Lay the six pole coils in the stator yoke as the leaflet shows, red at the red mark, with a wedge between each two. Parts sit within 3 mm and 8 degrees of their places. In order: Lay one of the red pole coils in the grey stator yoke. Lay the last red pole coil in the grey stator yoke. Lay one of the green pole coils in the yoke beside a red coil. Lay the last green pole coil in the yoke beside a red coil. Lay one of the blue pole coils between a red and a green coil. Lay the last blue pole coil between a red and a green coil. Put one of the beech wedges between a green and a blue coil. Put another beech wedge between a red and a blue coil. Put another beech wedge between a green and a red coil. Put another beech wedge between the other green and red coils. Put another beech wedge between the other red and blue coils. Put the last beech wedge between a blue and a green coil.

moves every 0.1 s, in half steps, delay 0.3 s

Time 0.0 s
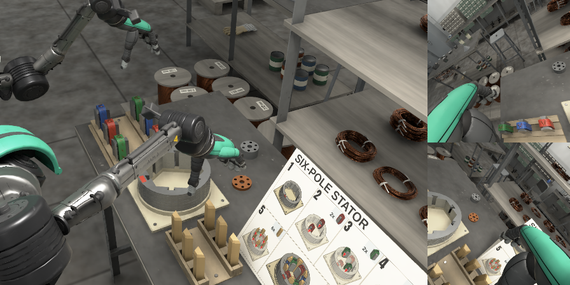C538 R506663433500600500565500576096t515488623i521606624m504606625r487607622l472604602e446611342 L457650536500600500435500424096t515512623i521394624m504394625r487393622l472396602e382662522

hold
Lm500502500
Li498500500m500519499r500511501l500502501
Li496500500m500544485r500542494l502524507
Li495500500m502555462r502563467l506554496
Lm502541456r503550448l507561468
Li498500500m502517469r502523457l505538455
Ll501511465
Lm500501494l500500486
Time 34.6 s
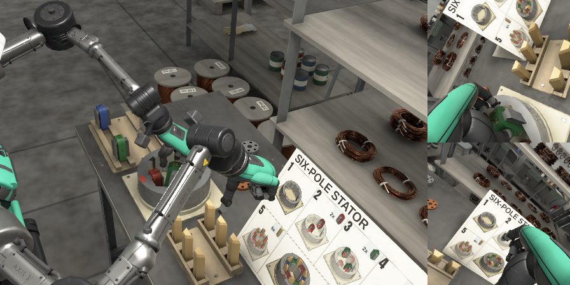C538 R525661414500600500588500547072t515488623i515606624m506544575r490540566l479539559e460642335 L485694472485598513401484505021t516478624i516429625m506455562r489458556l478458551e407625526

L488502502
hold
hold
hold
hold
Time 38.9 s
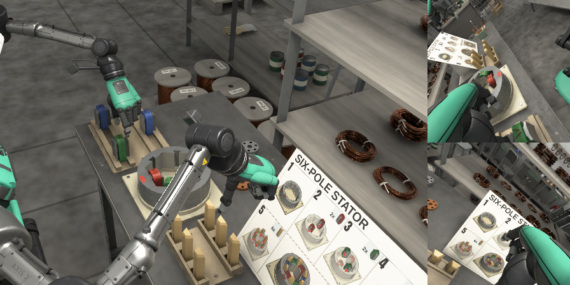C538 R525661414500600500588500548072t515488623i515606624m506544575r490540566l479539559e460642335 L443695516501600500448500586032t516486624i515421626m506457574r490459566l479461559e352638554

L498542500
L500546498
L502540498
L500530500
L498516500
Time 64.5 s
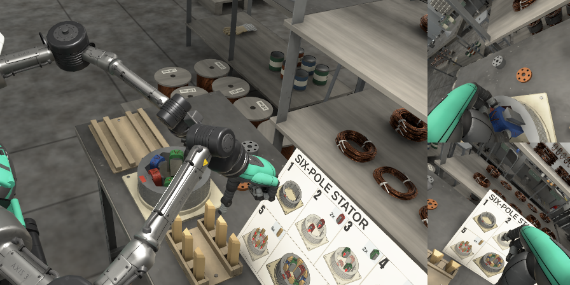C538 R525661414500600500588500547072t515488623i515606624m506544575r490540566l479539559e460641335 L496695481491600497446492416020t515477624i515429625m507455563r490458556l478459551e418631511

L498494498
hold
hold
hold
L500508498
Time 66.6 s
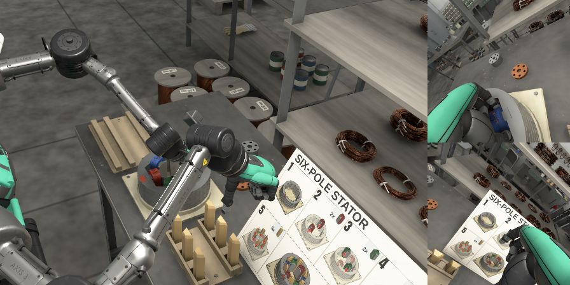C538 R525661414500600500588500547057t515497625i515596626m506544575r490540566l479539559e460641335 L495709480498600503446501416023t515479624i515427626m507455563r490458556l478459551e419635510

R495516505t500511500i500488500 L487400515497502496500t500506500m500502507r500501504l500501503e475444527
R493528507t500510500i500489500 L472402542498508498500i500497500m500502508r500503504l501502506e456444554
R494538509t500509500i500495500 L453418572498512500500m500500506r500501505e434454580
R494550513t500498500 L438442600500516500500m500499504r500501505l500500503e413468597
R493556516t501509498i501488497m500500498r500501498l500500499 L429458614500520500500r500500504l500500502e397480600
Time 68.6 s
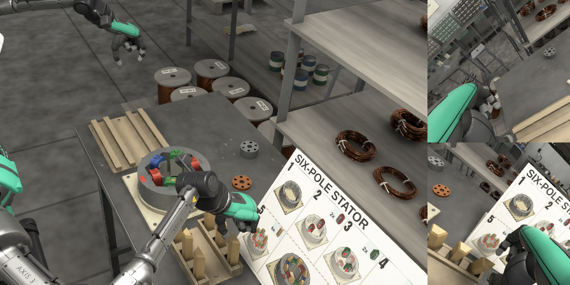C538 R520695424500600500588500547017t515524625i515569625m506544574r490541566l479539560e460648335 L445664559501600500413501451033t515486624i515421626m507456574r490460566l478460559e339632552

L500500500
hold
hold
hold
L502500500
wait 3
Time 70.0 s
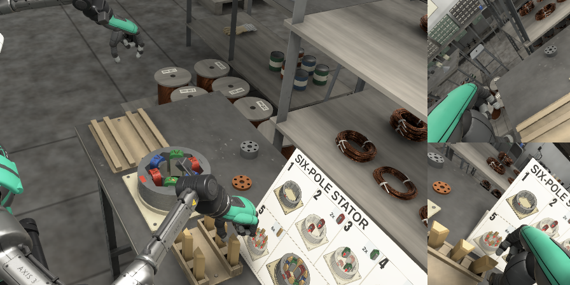C538 R520699424500600500589501546017t515524625i515569625m506544574r490541566l479539560e460649336 L444663562500600501412501452033t515486624i515421626m507456574r490460566l478460559e339632552

hold
hold
R500500500
Rt501505500i500499500
Rt501507500i500496500
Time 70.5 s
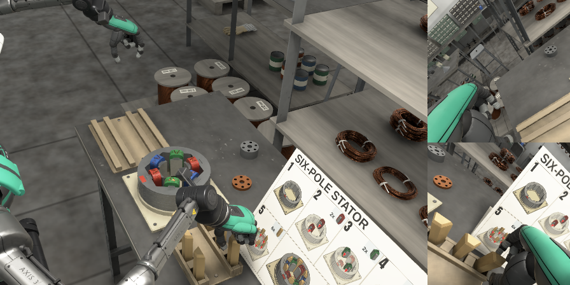C538 R520705424500600500589500546017t515524625i515569625m506544574r490541566l479539560e460650336 L444663562500600501412501452033t515486624i515421626m507456574r490460566l478460559e339632552

Rt500507500
Rt500505500i500496500
Rt500505500i500496500
Rt500505500i500496500
Rt500505500i500496500
Rt500503499i500498499
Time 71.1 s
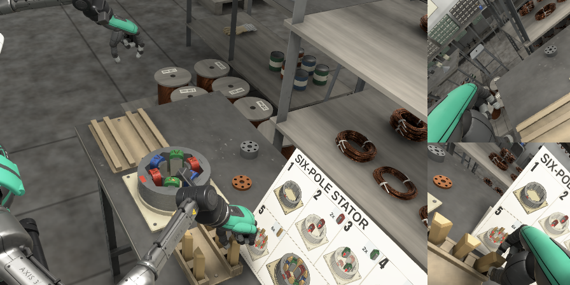C538 R520705424500600500589500546007t515532625i516565625m506544574r490541566l479539560e460650336 L444663562500600501412501452033t515486624i515421626m507456574r490460566l478460559e339632552

Rt501509497i501492498m500500498r500500498l500500498
Rt501515494i502486495m500500497r500500497
Rt501516494i502483494m500500497l501500497
R500492500t501516494i503483494m500500497r500500497
R500484500m500500497r500500497l501501497
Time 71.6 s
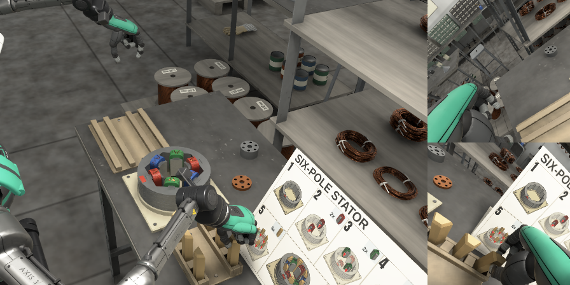C538 R520705424500600500589500546002t515536624i516562625m506544573r490541565l479539559e460650336 L444663562500600501412501452033t515486624i515421626m507456574r490460566l478460559e339632552

R500464500m500500497
R500444500m500500497r500500497l500500498
R502414500m500500497l500500498
R500394502500504500500m500500497r499500497l500500498
R487386519500518500500e522474526
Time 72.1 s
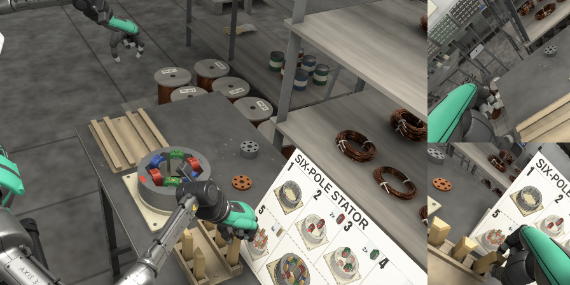C538 R520700424500600500589500546001t515536624i516562625m506544568r491540561l479540555e460650336 L444663562500600501412500452033t515486624i515421626m507456574r490460566l478460559e339632552

R472398542500536500500m500500497r500501498l500501498e536474546
R458436567498558500500
R449476583498574500500
R445496592498582500500t502515494m500501499r499501499l500501499
R445500592500584500500e549482653
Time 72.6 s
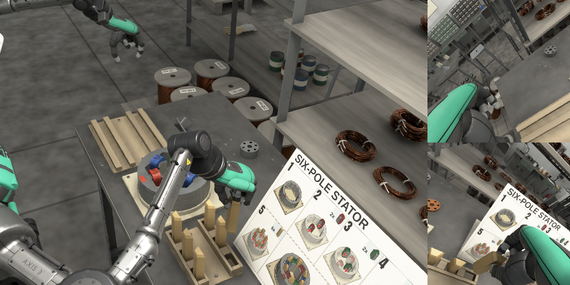C538 R517675429500600500595500530001t515537624i516562625m506544564r490541558l479541552e464644340 L444663562500600501412501452033t515486624i515421626m507456574r490460566l478460559e339632552

R443500593500584500500e531454657
R441500595498582500500r500502499e509414659
R441500593498582500500e484390656
R446500588498582498500e463400652
R452506579500574498500e455436635
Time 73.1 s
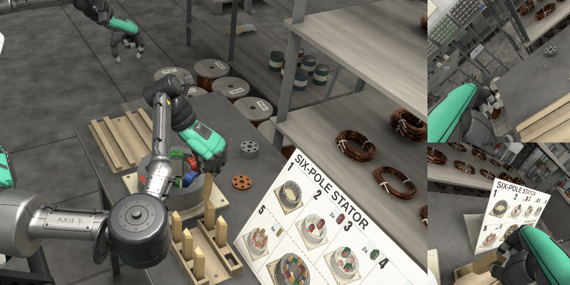C538 R503674452499600501591501460002t515536624i516562625m506545563r490542556l478542551e477640374 L444663562500600501412500452033t515486624i515421626m507456574r490460566l478460559e339632552

R458518565500560498500e455470611 Le502500500
R473526540500538500500e467486570
R487530517500518502500t503515495e482494532
R495518503e494496509
Re498498502
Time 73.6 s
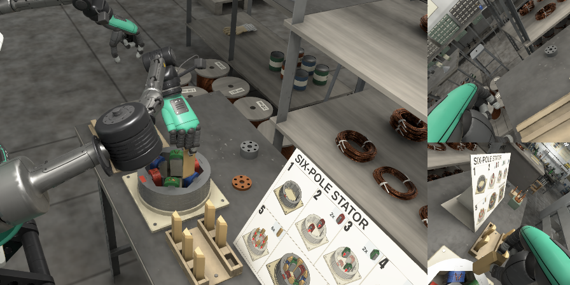C538 R491677472501600499550499414002t515536624i516562625m506545563r490543556l478542551e469620409 L444664562500600501412500452033t515486624i515421626m507456574r490460566l478460559e339632552

R500498500
hold
R498502500
R496506503497502496500
R493514505493502495500e486496523
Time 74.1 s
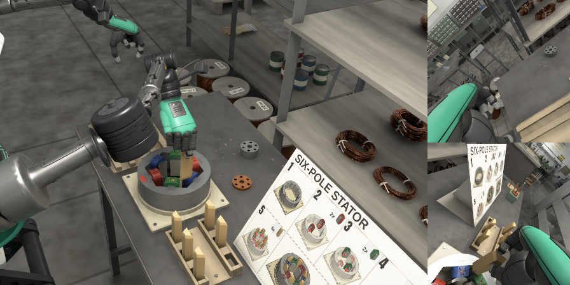C538 R490680473500600499547500411002t516536624i516562625m506545563r490543556l478542551e466619414 L444663562500600501412501452033t515486624i515421626m507456574r490460566l478460559e339632552

R495522505493502497500e487498525
R498526502e494504513
R500534500e501512506
R500540498
R500544500
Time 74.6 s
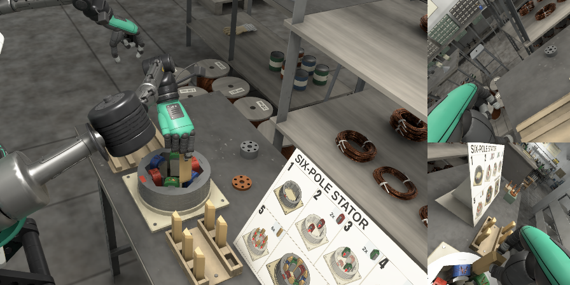C538 R489683474502600496545495411002t516536624i516562625m506545563r490543556l478542551e465619417 L444663562500600501412501452033t515486624i515421626m507456574r490460566l478460559e339632552

R500548500
R500548500
R500546500
R500538498
R500530500
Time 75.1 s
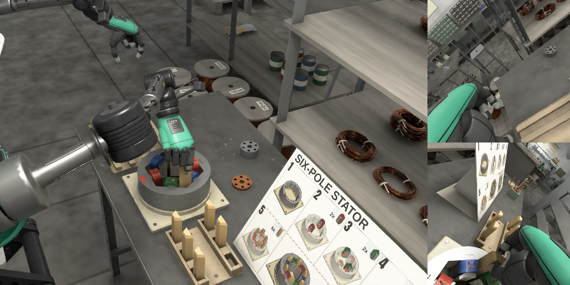C538 R489695474501600496545496411002t516536624i516562625m506545563r490543556l478542551e465624419 L444663562500600501412501452033t515486624i515421626m507456574r490460566l478460559e339632552

R500520500
R500512500
hold
hold
R500500500
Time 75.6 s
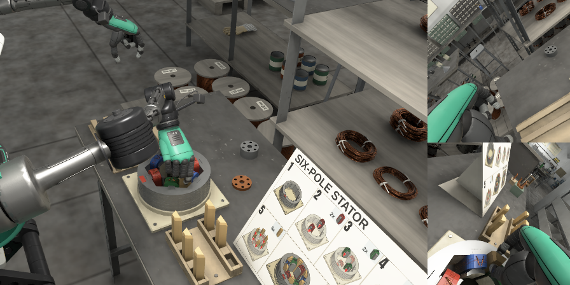C538 R489703474501600496545496411002t516536624i516562625m506545563r490543556l478542551e466629420 L444663562500600501412501452033t515486624i515421626m507456574r490460566l478460559e339632552

hold
Rt501512497i501487496
R500498500t500504499i500496499
R500496500t500499500i500501500
Ri501501500
R500494500t500498500i500502500
R500476500502500500500t500498500i500502500e497480496
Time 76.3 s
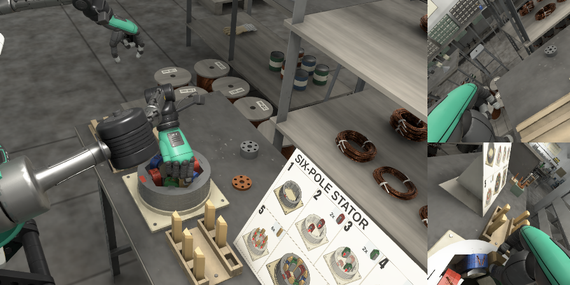C538 R489703474501600496545496411003t516536624i515562625m506545563r490543556l478542551e466630420 L444663562500600501412501452033t515486624i515421626m507456574r490460566l478460559e339632552

R501454496504496501500t500493500i500505500m500499502r500499501l500499501
R508442468507476503500t500492500i500505500m500499506r500499502
R514444436505454503500t500493500m500498507r500498506l501498505
R519462411502436502500i499501500m500499507r500499504l501499504
R521482400500426502500m500500506r500499506e520456353
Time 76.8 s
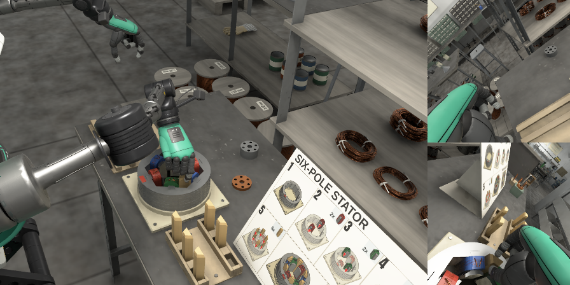C538 R490698474501600497546497411008t515532624i516566625m506545563r490543556l478542551e466626419 L444663562500600501412501452033t515486624i515421626m507456574r490460566l478460559e339632552

R522496396500422502500m500501503r500499505l500499504e509470341
R520498396500420500500m500500502r500498503l500499504e495484330
R518498395500420500500m500500501r500500502
R515500391498420500500r500500501
R517500391498422500500
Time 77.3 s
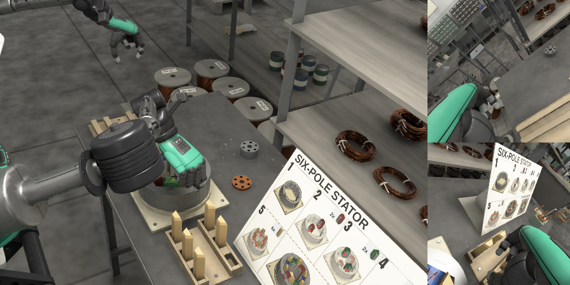C538 R494691453500600501586500449016t515525624i515570625m506543573r490541564l479540556e472614385 L444663562500600500412500452033t515486624i515421626m507456574r490460566l478460559e339632552

R518504395500424500500
R516508407500432500500
R513514422500442500500
R510520447500462500500
R506526470500478500500
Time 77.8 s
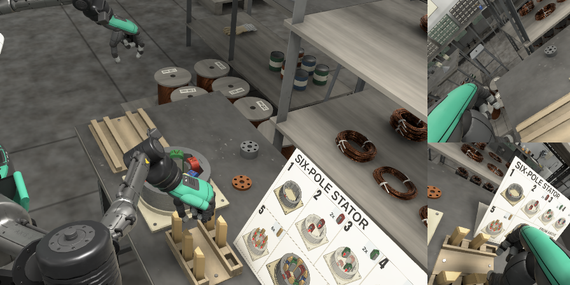C538 R499691426500600500599500517016t515525624i515569625m507543574r490540566l478539559e460625338 L444663562500600500412501452033t515486624i515421626m507456574r490460566l478460559e339632552

R502536487
R501546496
R500546498
R500540498
R500524498
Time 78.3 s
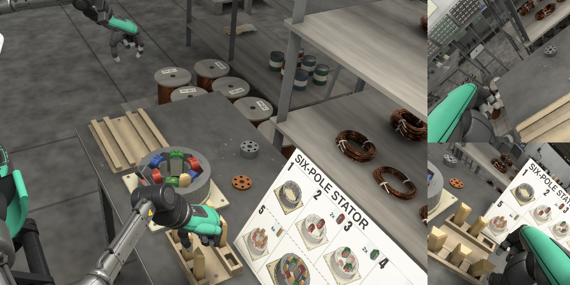C538 R501696414500600501589500547016t515525624i515569625m507543574r490540566l478539559e446642323 L444663562500600501412501452033t515486624i515421626m507456574r490460566l478460559e339632552

hold
hold
hold
Rt500505500i500495500
hold
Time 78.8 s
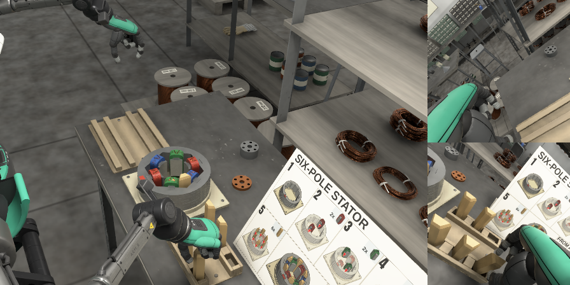C538 R501704414500600500589500546016t515525624i515569625m507543574r490540566l478539559e447642323 L444663562500600501412501452033t515486624i515421626m507456574r490460566l478460559e339632552

Ri500495500
Rt499504500i500495500
Rt499504500i500495500
Rt500504500i501494500
Rt500504500i501494500
Rt501504499i501496499
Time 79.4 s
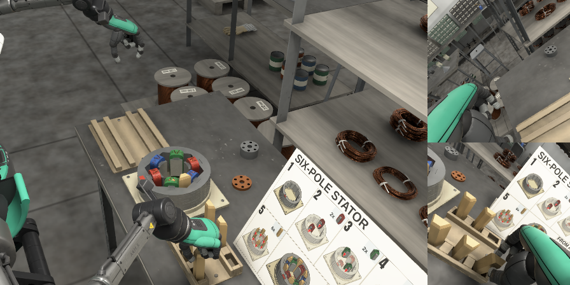C538 R501704414500600501589500546007t515531624i515563626m507543574r490540566l478539559e447642323 L444663562500600501412501452033t515486624i515421626m507456574r490460566l478460559e339632552

Rt501510497i501490496m500500498r500500498l501500498
Rt502517494i503485493m500500497r500500497
R500496500t502517494i503484494m500500497l501501497
R500490500t502517494i503483494m500500497r500500497
R498476500m500500497r500500497l501500498
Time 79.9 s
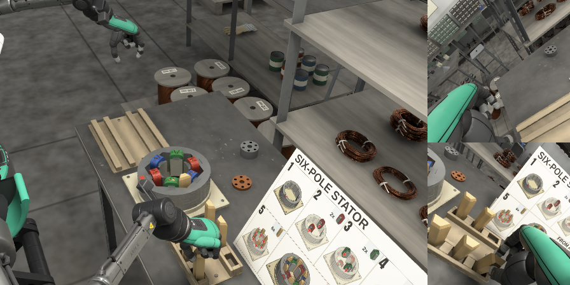C538 R501704414500600501589500546003t515533624i516559625m507543573r490540565l479539558e447642323 L444663562500600501412501452033t515486624i515421626m507456574r490460566l478460559e339632552

R498460500m500500497r500500497l500500498
R498432502m500500497r500500497l500500498
R500404500
R496390509500490500500m500500497r500501497l500501498
R487390525500474500500
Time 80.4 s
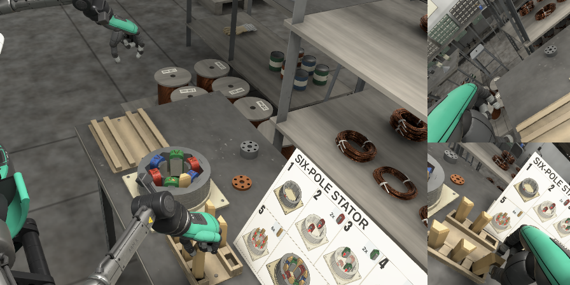C538 R501699414500600501589500546002t515534624i517559626m507543568r490540560l479540555e446643323 L444663562500600501412501452033t515486624i515421626m507456574r490460566l478460559e339632552

R478416545498454500500
R472456565498436500500m500501498r499501499l500501498
R468488576500424500500
R467498578502420500500
R464500576502420502500m500501499r500502499
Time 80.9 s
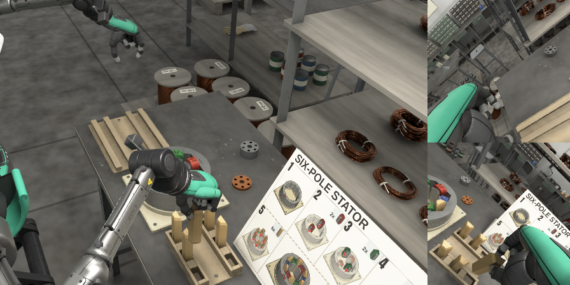C538 R498674420500600500576500565002t515534624i517559626m507544565r490541557l479541552e448638324 L444663562500600501412501452033t515486624i515421626m507456574r490460566l478460559e339632552

R465498578500420502500
R463500579500420500500
R463500579502420500500
R465502578502422502500
R467504578502422502500
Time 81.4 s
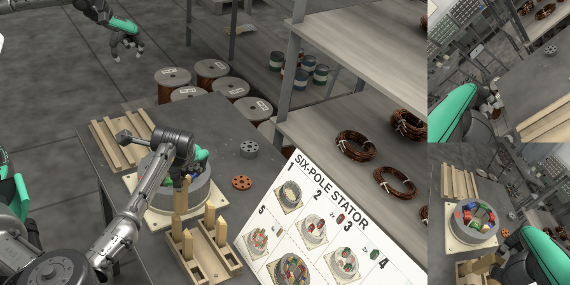C538 R489673440500600499516501599003t515534624i517559626m507545563r490543556l478542551e458628335 L444663562500600501412501452033t515486624i515421626m507456574r490460566l478460559e339632552

R465506580502420502500
R463504581502420500500e540498619
R463502579500420500500e531498624
R464500576500422500500e520506631
R464502574500422500500e510516635
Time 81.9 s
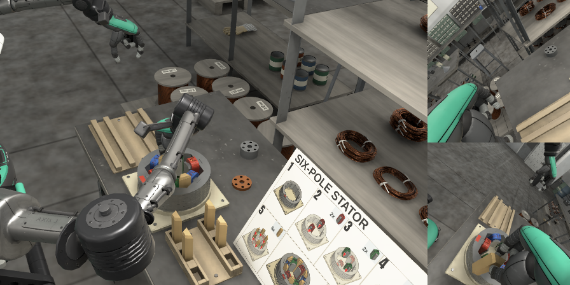C538 R480674460500600500448500585003t515534624i517559626m507545563r490543556l478542551e471625358 L444663562500600501412501452033t515486624i515421626m507456574r490460566l478460559e339632552

R466500574502422500500t503516494e495510638
R467506570502428500500
R472510563502438500500
R476522545500454500500
R489526525500474498500
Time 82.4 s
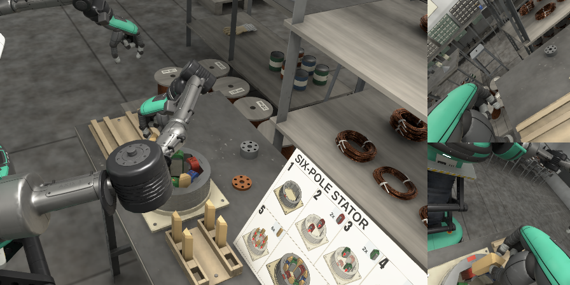C538 R471674480500600500405500532003t515534624i517559626m507545563r490543556l478542551e475627392 L444663562500600501412500452033t515486624i515421626m507456574r490460566l478460559e339633552

R498522509500490498500
R500512500
hold
hold
hold
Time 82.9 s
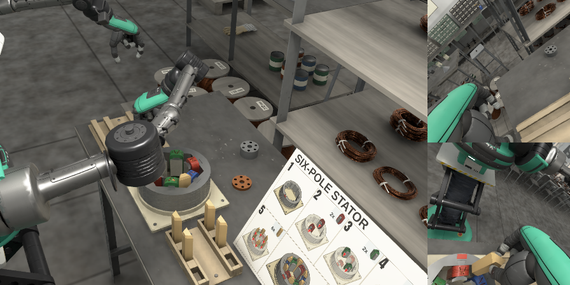C538 R467679488500600500400500503003t516534624i517559626m507545563r490543556l478542551e471631411 L444663562500600501412500452033t515486624i515421626m507456574r490460566l478460559e339632552

R500506502501504504500
R501514504500508508500
R500522502
R500528502500504502500e502510498
R500534500e502508498
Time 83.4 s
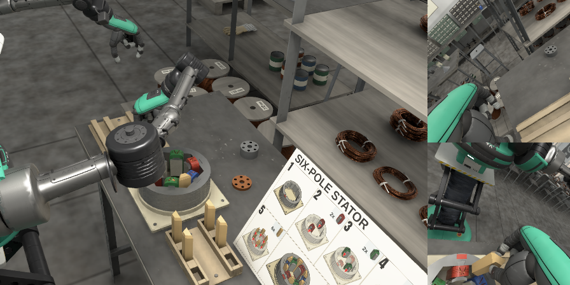C538 R467680488498600500400498505003t516534624i517559626m507545563r490543556l478542551e471632411 L444663562500600501412501452033t515486624i515421626m507456574r490460566l478460559e339632552

R500538500e502514498
R500544500e502520502
R502552500e501522506
R502550500
R500546498
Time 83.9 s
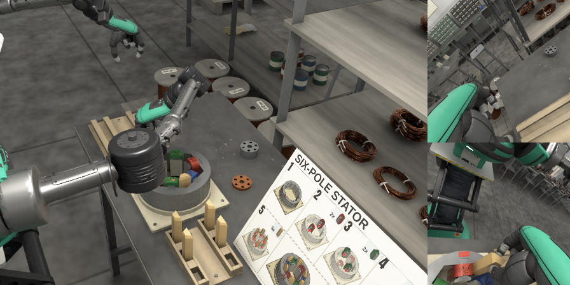C538 R467689489496600500400496508003t516534624i517559626m507545563r490543556l478542551e471635411 L444663562500600501412501452033t515486624i515421626m507456574r490460566l478460559e339632552

R498540498
R498530500
R500520500
R500512500
R500506500
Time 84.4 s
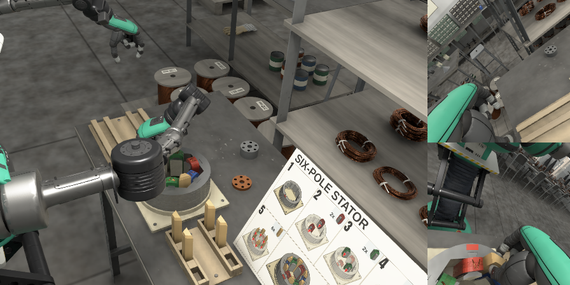C538 R467701489496600500400496508003t516534624i517559626m507545563r490543556l478542551e472641412 L444663562500600501412501452033t515486624i515421626m507456574r490460566l478460559e339632552

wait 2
R500500500t502508498i501491497
Rt500501500i500499500
Rt500499500i500501500
R500494500t500499500i500502500
R500474500500500498500t500498500i500502500
R501450494499498496500t500498500i500502500
R515438460501486496500t500493500i499507500m500499504r500498503l500499503e511458471
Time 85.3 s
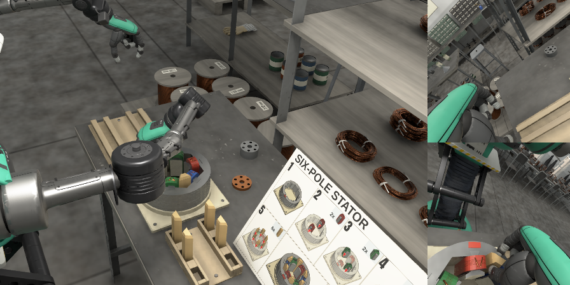C538 R467703489497600500400496508005t516533624i517561626m507545563r490543556l478542551e472643412 L444663562500600501412501452033t515486624i515421626m507456574r490460566l478460559e339632552

R532442422501474496500m500498507r500497504
R547464389500464498500m500498507r500498506l501498506
R555488375498458500500t499498500m500500506l501499503e518488425
R558500368498454500500m500500502e515492422
R554500369498456500500i499500499m500500502r500500502l500500502e511492420
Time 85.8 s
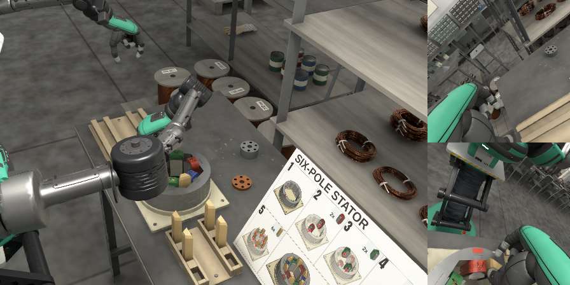C538 R470692481500600501400500499014t516526624i516567626m507544566r490541558l478541553e474636406 L444663562500600500412501452033t515486624i515421626m507456574r490460566l478460559e339632552

R546504381498460500500m499500502r500500502e506496425
R539510400498466500500r500500502
R525520432498476500500m500500502r500500502l500500502
R515530462498488500500r500500502
R506540487498494500500
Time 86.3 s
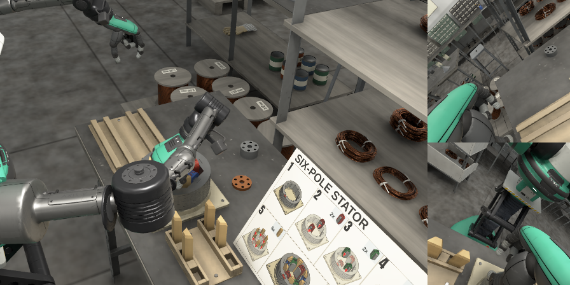C538 R483691450500600501407500463016t515525624i515569625m507543572r490540564l478539557e477634386 L444663562500600500412501452033t515486624i515421626m507456574r490460566l478460559e339632552

R502550498
R498548500l501500500
R498540498e501510504
R500522498
hold
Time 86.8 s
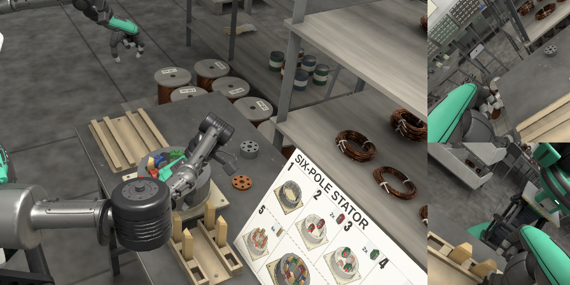C538 R487699440500600500412500452017t515524624i515569625m507543574r490540566l478539559e477638380 L444663562500600501412500452033t515486624i515421626m507456574r490460566l478460559e339632552

hold
hold
Rt500505500i500496500
hold
hold
Rt500504500i500496500
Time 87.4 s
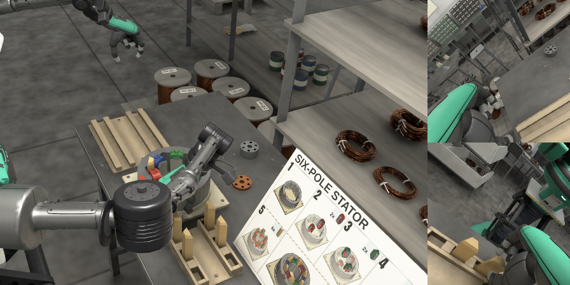C538 R487704440500600500412500452016t515525624i515569625m507543574r490540566l479539559e477639381 L444663562500600501412501452033t515486624i515421626m507456574r490460566l478460559e339632552

hold
Rt500504500i500496500
Rt500504500i500496500
Rt500504500i500496500
Rt500501500i500499500
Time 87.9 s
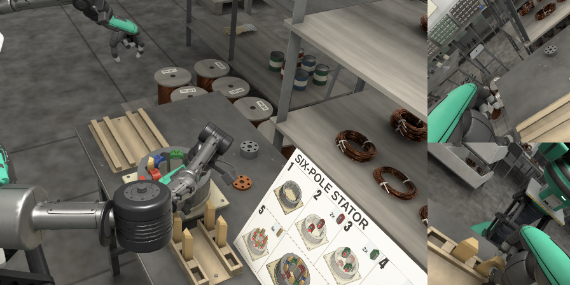C538 R487704440500600500412500452007t515531624i515563625m507543574r490540566l479539559e477639381 L444663562500600501412501452033t515486624i515421626m507456574r490460566l478460559e339632552

Rt501506498i501493498m500500499r500500499l500500499
Rt501513495i502487495m500500497r500500497l500500497
Rt502516494i503484494
R500496500m500500497r500500497l501500497
R498490500t501516495m500500497r500500497l501501498
R498476500m500500497l501501498
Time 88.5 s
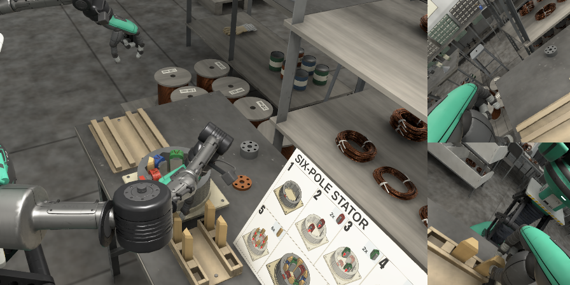C538 R487704440500600500412500452003t515534624i516561625m507543573r490540565l479539558e477639381 L444663562500600501412501452033t515486624i515421626m507456574r490460566l478460559e339632552

R498456500m500500497r500500497l500500498
R500428502500502500500
R500402502500504500500t502516495m500500497r500501497l500500498e495458495
R498392509500520500500
R494400520500546500500m500500497r500501498l500501498
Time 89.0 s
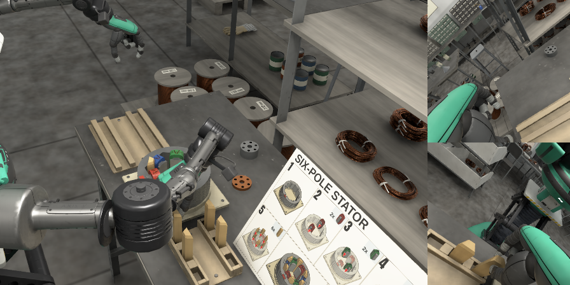C538 R487700440500600500412500452002t515535624i516560625m507543568r490540560l479540554e477637380 L444663562500600501412500452033t515486624i515421626m507456574r490460566l478460559e339632552

R489428529498568500500
R489460535500578500500m500501498r500501498l500501499e495484473
R487484537500582500500e495490466
R483494538500584502500e494494458
R483498538500584502500e493498454
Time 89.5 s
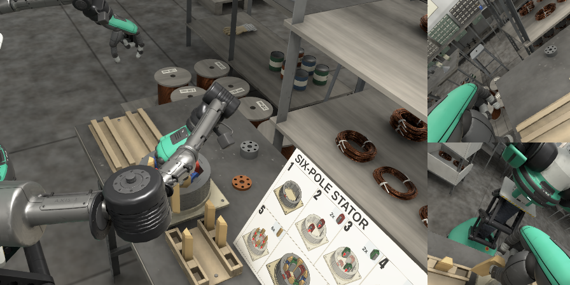C538 R485676444500600500402500479002t515535624i516560625m507544564r490541557l479541552e476629378 L444663562500600501412501452033t515486624i515421626m507456574r490460566l478460559e339632552

R485498538502584500500e490490449
R485502536502586498500
R485498536502586498500
R485500538502584500500
R487500537502584500500e484476471
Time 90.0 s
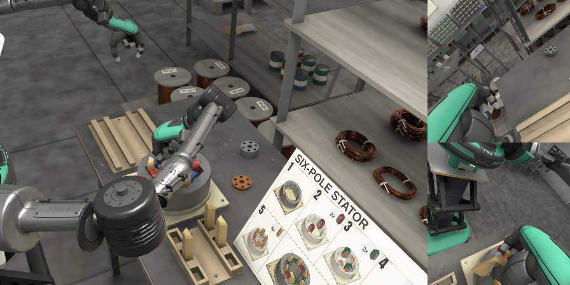C538 R482674454500600499413500550002t515535624i516560625m507545563r490542556l478541551e474627368 L444664562500600501412500452033t515486624i515421626m507456574r490460566l478460559e339633552

R487500539502584500500e481462477
R485500540502584498500e480448492
R483502540502584498500t503516494r499501500e478434511
R483502538502582498500e473422530
R485506536502576498500e478430541
